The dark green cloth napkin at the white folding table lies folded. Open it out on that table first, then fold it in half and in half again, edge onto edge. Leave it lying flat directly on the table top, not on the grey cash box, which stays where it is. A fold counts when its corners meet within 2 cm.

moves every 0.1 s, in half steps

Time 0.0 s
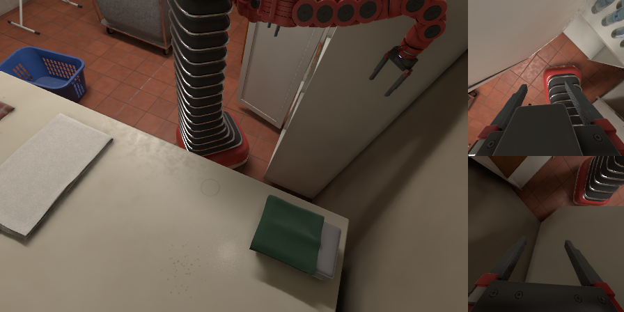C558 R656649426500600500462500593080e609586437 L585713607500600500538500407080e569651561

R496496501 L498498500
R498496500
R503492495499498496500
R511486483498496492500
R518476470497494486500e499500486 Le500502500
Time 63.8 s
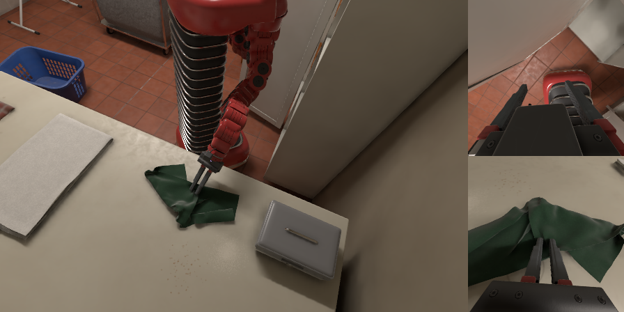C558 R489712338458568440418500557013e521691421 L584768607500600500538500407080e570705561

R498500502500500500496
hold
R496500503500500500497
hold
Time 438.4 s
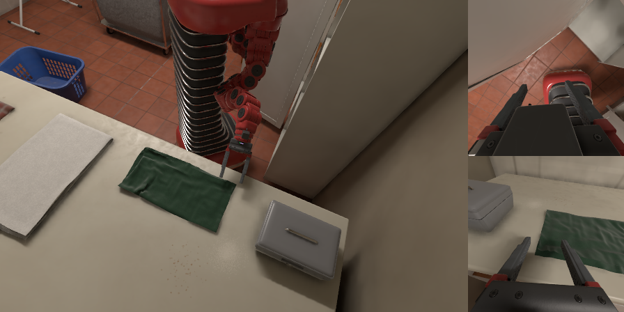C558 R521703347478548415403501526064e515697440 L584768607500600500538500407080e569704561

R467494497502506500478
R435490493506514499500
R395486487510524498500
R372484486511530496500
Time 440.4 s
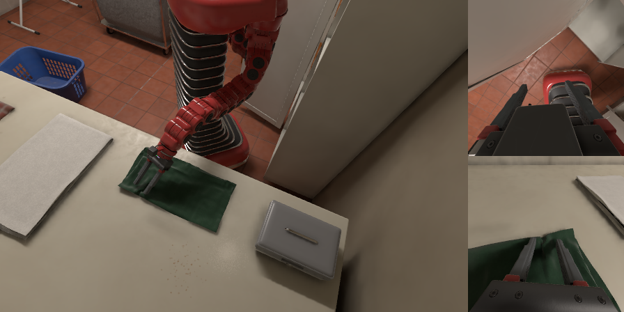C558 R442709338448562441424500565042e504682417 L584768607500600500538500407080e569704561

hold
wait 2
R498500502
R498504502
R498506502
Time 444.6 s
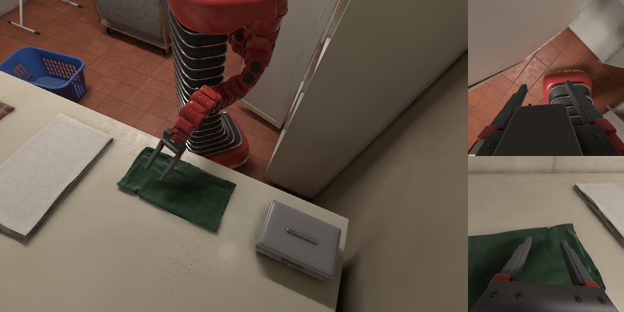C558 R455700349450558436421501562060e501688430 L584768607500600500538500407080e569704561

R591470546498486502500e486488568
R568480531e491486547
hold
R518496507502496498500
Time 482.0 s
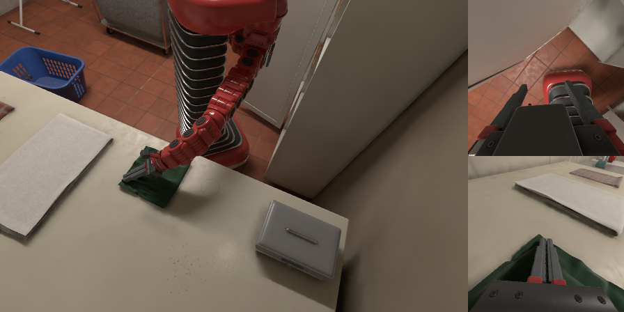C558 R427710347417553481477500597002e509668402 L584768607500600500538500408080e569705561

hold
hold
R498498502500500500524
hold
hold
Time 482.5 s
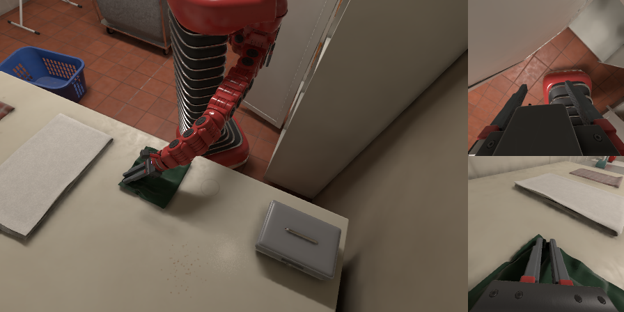C558 R427710347417553481477500597022e509668402 L584768607500600500538500407080e569705561

hold
hold
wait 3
R505474505500500500540
R512456508500500498540
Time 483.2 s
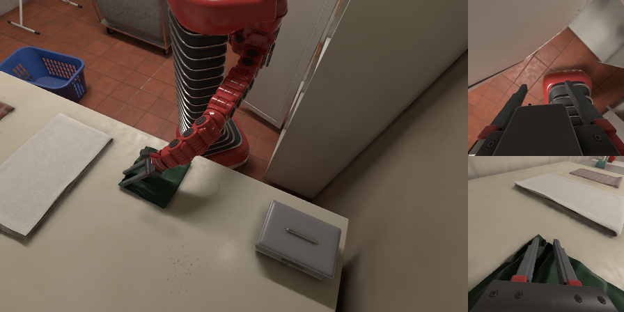C558 R427709347417553481477500597030e509668402 L584768607500600500538500407080e569705561

R521448512501490496540e537504511
R526450519503480493536e535516529
R532456526503470493500e529536549
R539450529503462493500e512540567
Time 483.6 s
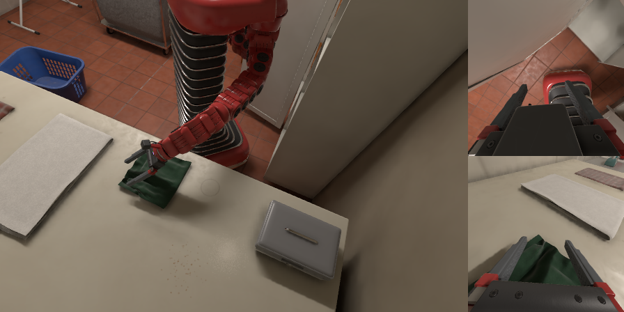C558 R430703349421557475470500596080e514669405 L584768607500600500538500407080e569705561

R547456531503458495500
R555456529505456495500e471546584
R563468530507454492500e447542589
R570480530510454490500e433534588
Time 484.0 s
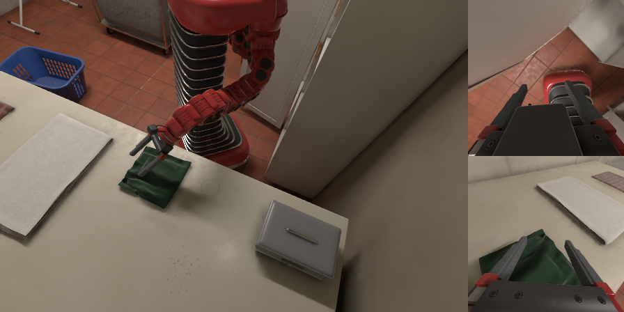C558 R439695354432560458448501586080e511676418 L584768607500600500538500407080e569705561

R572496534512454487500
R574504533512456487500
R560508530510466490500
R537508521509478492500
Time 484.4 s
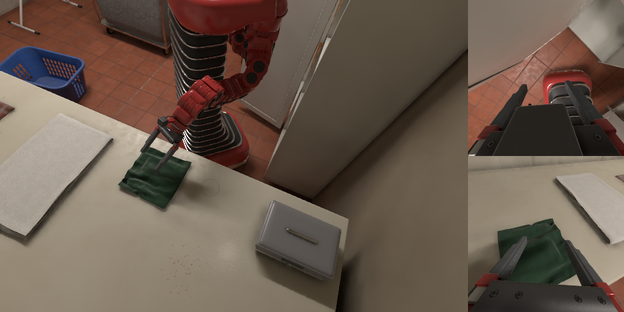C558 R450695359444565448432500573080e501680431 L584768607500600500538500408080e569704561

hold
hold
hold
hold
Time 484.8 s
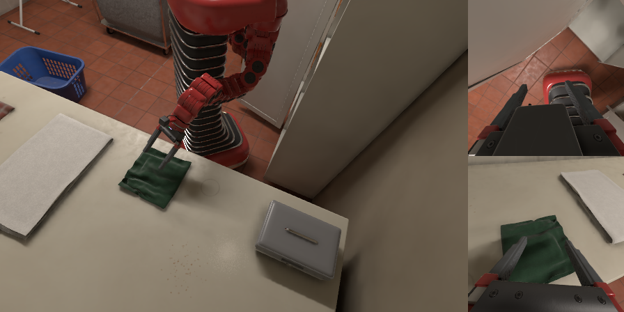C558 R451696359447567448429500571080e499679432 L584768607500600500538500407080e569704561

hold
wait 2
R496500503
hold
hold
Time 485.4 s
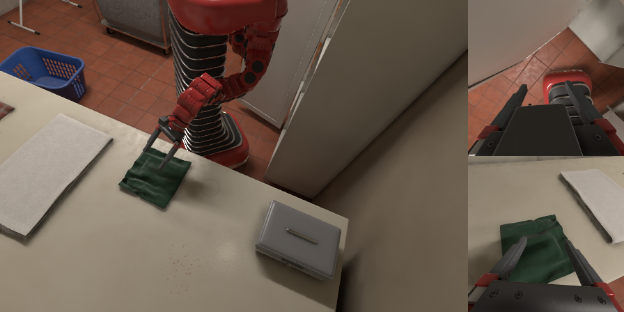C558 R451696359447567448429500571080e499679432 L584768607500600500538500407080e569704561

R498498502
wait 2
R488504529496504503500
R477512556491510508500
R464520583488516513500
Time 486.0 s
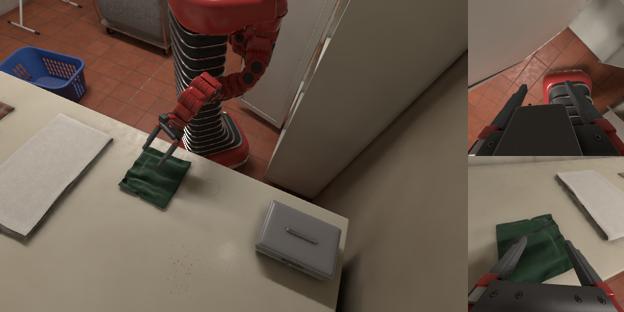C558 R449697364444565448432500573080e497681436 L584768607500600500538500407080e569704561

R460526594488516513500
R462528594488516513500
R465526587490516510500
R476520562
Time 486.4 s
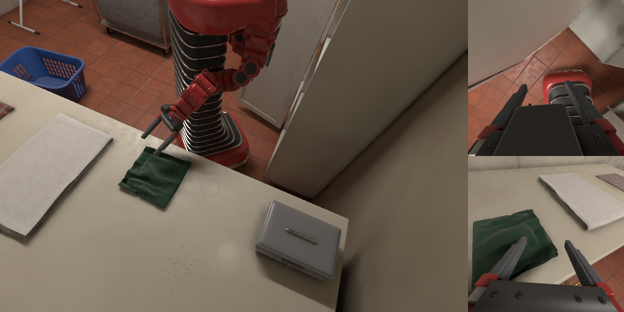C558 R444700376436558449438500578080e491687452 L584768607500600500538500407080e569704561

R487510535495506503500e489520535 Le500500500
hold
hold
R498500502500500500500
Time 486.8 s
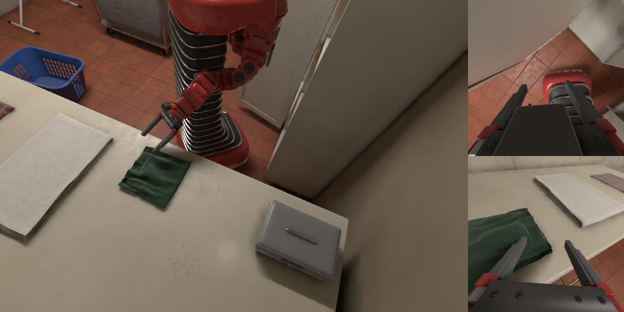C558 R443702381434556450440501580080e490690456 L584768607500600500538500407080e569704561

hold
R496498501498500500500
R493492497487506495500
R489486496475514487500
R487480495465518481500
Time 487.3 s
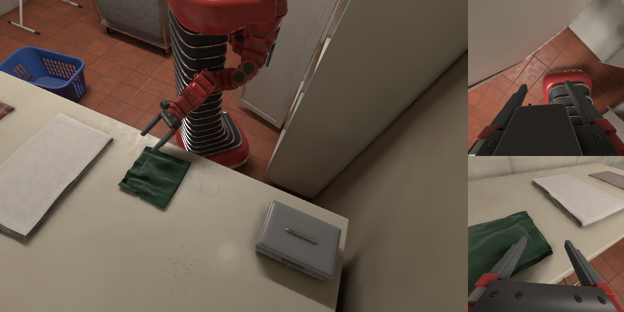C558 R442700380434554448443508582080e489690457 L584768607500600500538500407080e569704561

R486478493461520478500
R484478493457522478500
R484478493457522478500e493506508
R484480493457522478500e494504509
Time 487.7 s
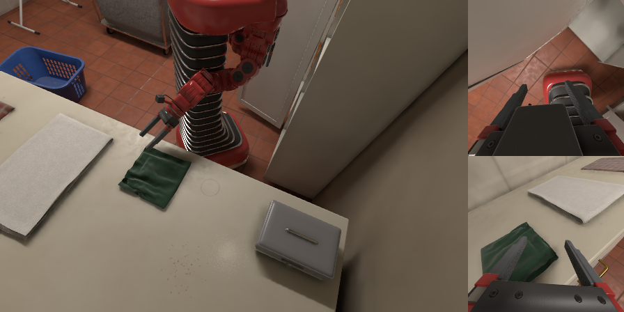C558 R440697379434550444455532583080e489692457 L584768607500600500538500407080e569704561

R484478493456522476500
R482480492456522476500
R482480492456522476500e498510500
R480484492457524478500e499506504 Le500502500
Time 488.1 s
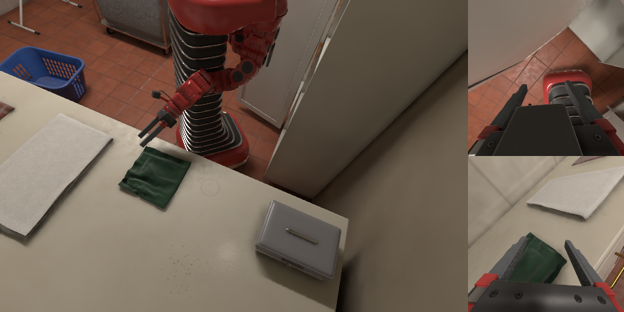C558 R437694378433545441470556577080e488692457 L584768607500600500538500407080e569704561

R482484493457522478500
R482486493456520476500
R484488493457518472500e493502508 Le500500500
R482492493459516470500e491502506
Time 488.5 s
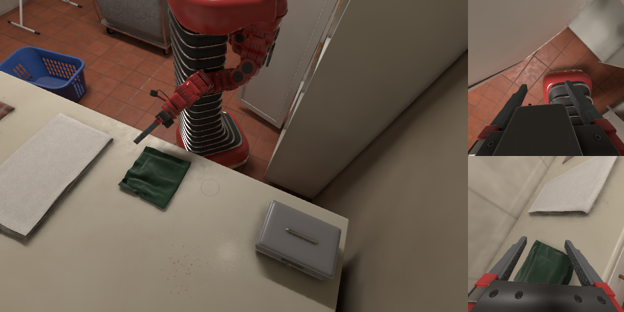C558 R435693376432541439486575565080e488693458 L584768607500600500538500407080e569705561

R484492491459516468500e493500504
R484492491459514470500e489502508
R486494491459514470500e491504508
R484496491459514470500e491508504
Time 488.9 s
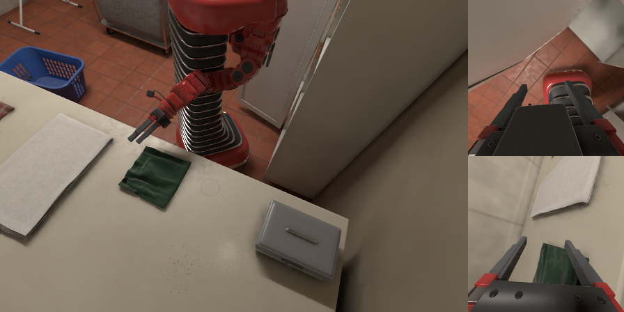C558 R432692375434538436504588548080e487694459 L584768607500600500538500407080e569704561

R484496491459514468500e493506508
R482496492459514468500e493504508 Le502498500
R482498492459514468500e495506505 Le502496500
R484500493459514468500
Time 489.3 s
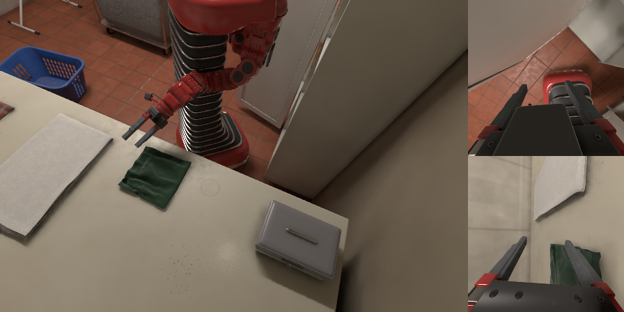C558 R430692373435535433523594527080e486694459 L584768607500600500538500407080e569704561

R486496491459514470500
R486496493459514470500e499508504 Le500502500
R486498493459514468500
R486500493460514467500
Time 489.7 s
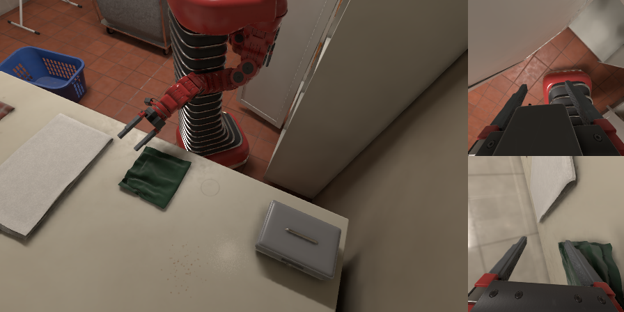C558 R428692372435531431539592504080e485696460 L584768607500600500538500407080e569704561

R486500491460512465500e498508500 Le500500500
R486504491462512465500e498504500
R486506493462510463500
R488504492462510463500
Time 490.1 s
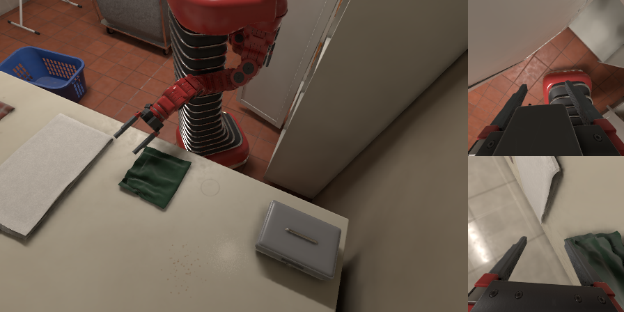C558 R426693371436529428555582483080e485697460 L584768607500600500538500407080e569704561

R492504491462508463500e496508503 Le500500500
R492506493464510463500e497504505
R492506493464510463500e499506504
R492506493464510463500e498512500 Le498504500
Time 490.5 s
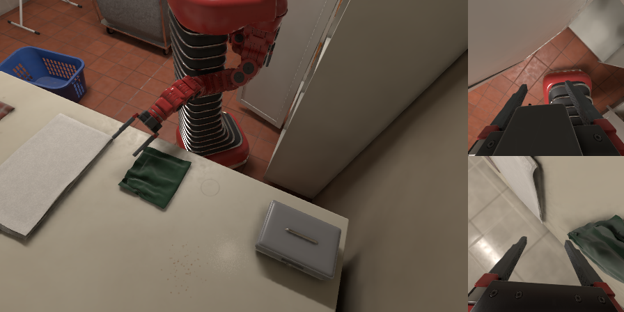C558 R425693369438527426568564466080e485698460 L584768607500600500538500407080e569704561

R492504493464508465500e498516500
R493506495474506473500e498514500
hold
R498500500492502493500
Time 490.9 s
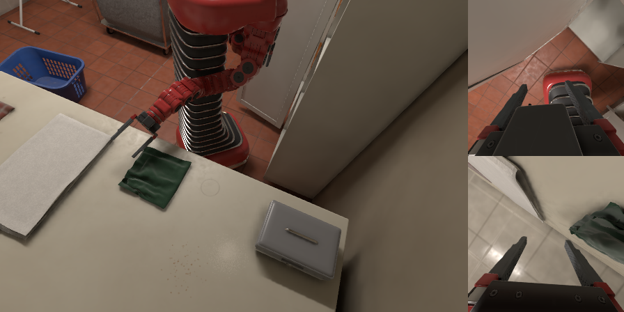C558 R424694368439525425575550456080e484700459 L584768607500600500538500407080e569705561

hold
hold
hold
R475506499498502500460
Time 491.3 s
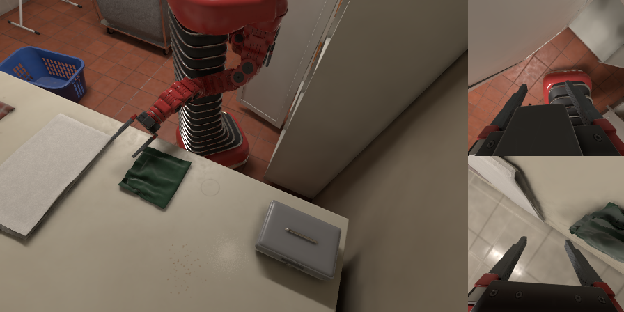C558 R424694368439524425575549455080e485701460 L584768607500600500538500407080e569705561

R453512498496504499460e496494489 Le502500500
R434516497493504497460
R432516498493506497460
R447512501496504499473
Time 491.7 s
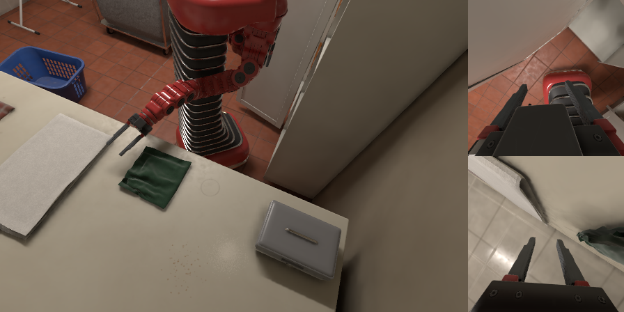C558 R416696368438523425575547453045e483700457 L584768607500600500538500407080e569705561

hold
hold
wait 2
R498500502
hold
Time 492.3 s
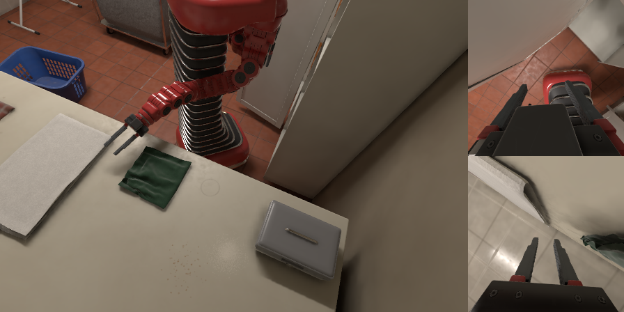C558 R412697368438522425574546452032e483700456 L584768607500600500538500407080e569705561

hold
R505492503512498510491
R509486506523496520500
R514480507534492528500
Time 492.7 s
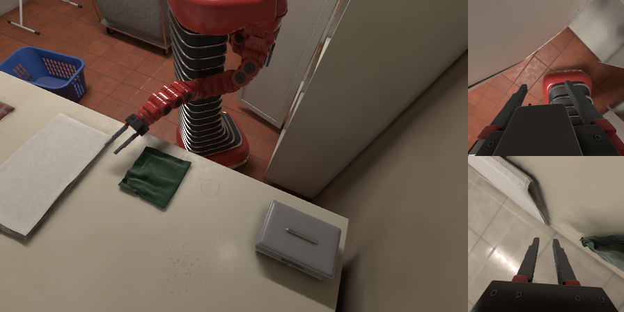C558 R413697368437524426572553456023e483700456 L584768607500600500538500407080e569705561

R516478509537490531500
R516474509540490533500
R516476509541490532500
R516478509541490532500
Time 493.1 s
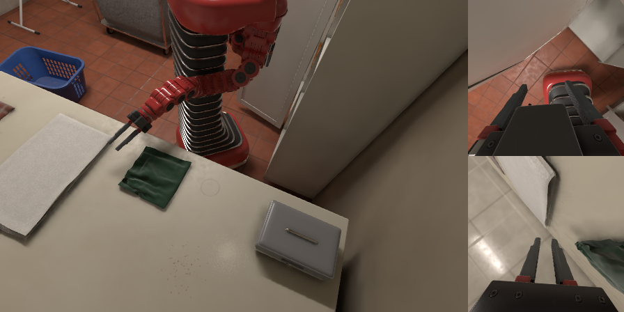C558 R416693369436528428563572472023e483696456 L584768607500600500538500407080e569705561

R516480507541490532500
R516482509541490532500e501486494
R518482508540490533500e503488493
R520482508540490533500e505486493
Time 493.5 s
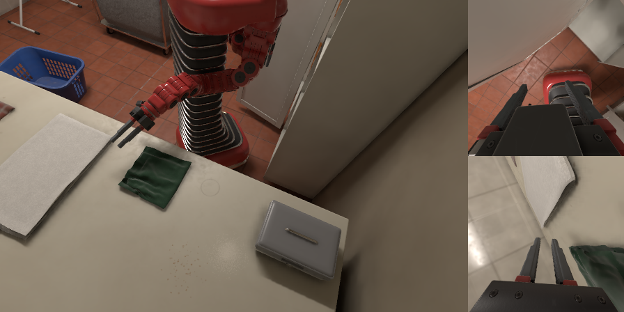C558 R419691370435532431550586493023e484693455 L584768607500600500538500407080e569705561

R520486508541490532500e509484494
R520490506543488530500
R519494504543486528500
R519494504543484528500e503486483 Le500502500
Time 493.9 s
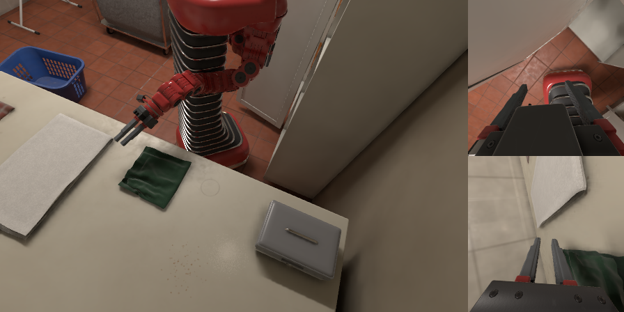C558 R422689371433537435536592515023e485690454 L584768607500600500538500407080e569705561

R519494504542484526500e503488483
R519498504544484525500e507486482
R517498505544484525500e507486482
R519500504544484525500e511482483
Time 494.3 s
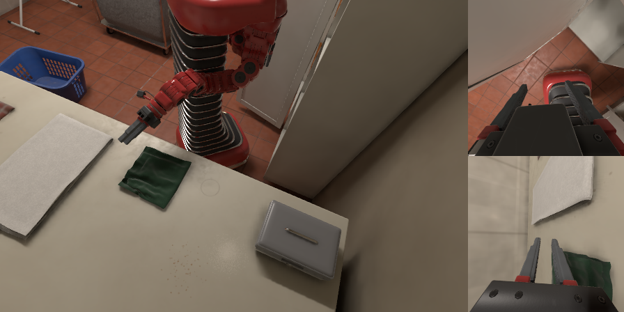C558 R425689372433542438521590539023e486689452 L584768607500600500538500407080e570705561

R519500504544484525500e513482485
R521500502544484525500e514490479
R521502502544484525500e515492476
R519502502545484527500e517494474
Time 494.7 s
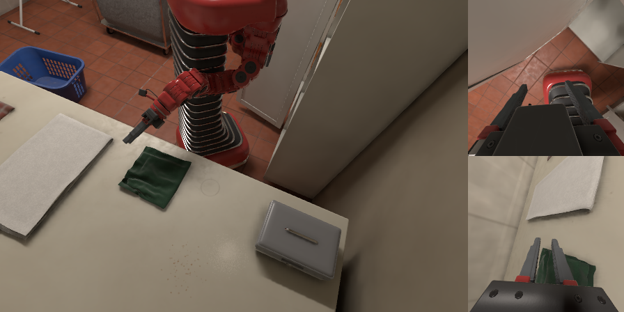C558 R428690372432547443504580560023e487687449 L584768607500600500538500407080e569705561

R518502500543484528500
R519504502543484528500
R519504502542484526500
R520508500544484524500e519500474
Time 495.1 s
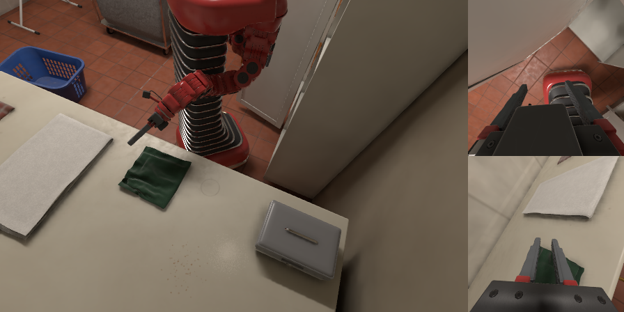C558 R431690372430549448488564576023e490686446 L584768607500600500538500407080e569705561

R520510500543482522500
R524516499545480519500
R524522497544478517500
R526524497546478517500
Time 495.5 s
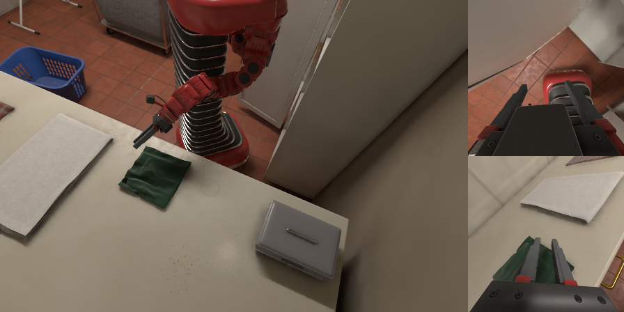C558 R434693372430554452474543587023e493686443 L584768607500600500538500407080e569705561

R523526495546478515500
R523530495546478515500
R523532495546478515500e526506470
R522534495546476515500e526508466
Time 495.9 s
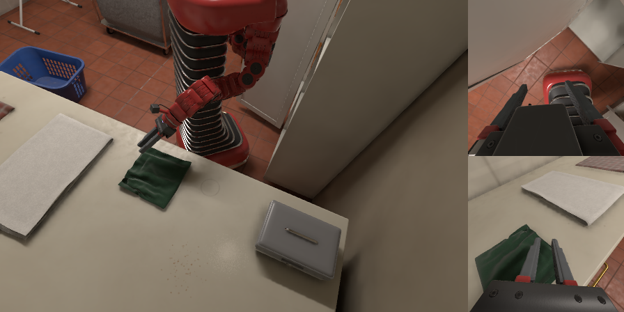C558 R438698371431559458460518590023e497685439 L584768607500600500538500407080e569705561

R522530495544478515500e528510468
R515522495533482510500
R510512498518490507500
hold
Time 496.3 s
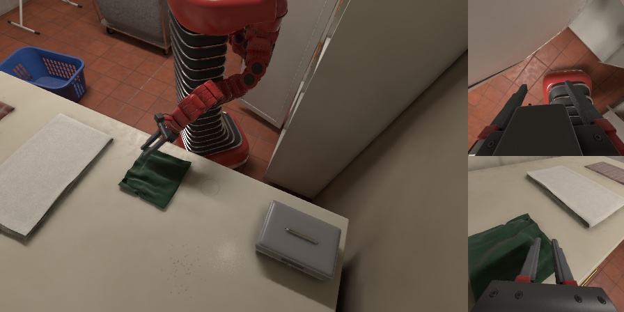C558 R441701370431562462452501588023e500686435 L584768607500600500538500407080e569705561

hold
hold
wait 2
R500512502502502498500
R500528502504504497500
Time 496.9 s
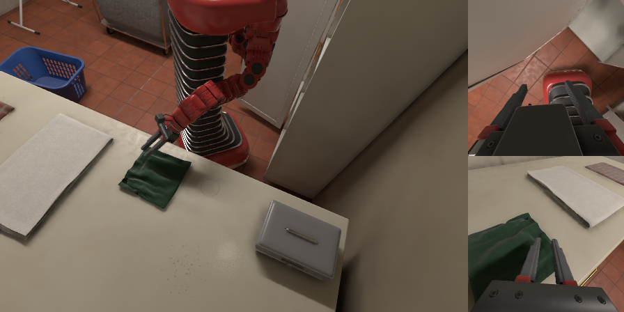C558 R441702370431562462452501588023e500687435 L584768607500600500538500407080e569705561

R502542502503506495500
R502544500503506495500
R502532500
R500518500
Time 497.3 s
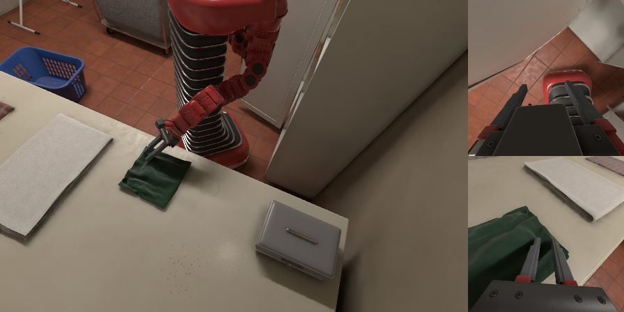C558 R441707370432564465454500589023e502689434 L584768607500600500538500407080e569705561

hold
hold
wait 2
R498500502
R498502502
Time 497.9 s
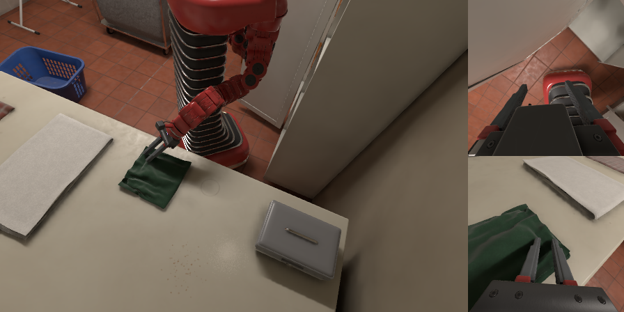C558 R441709370432564465455500589023e502690434 L584768607500600500538500407080e569705561

R498506502
R498508502
R498508502
R498508502
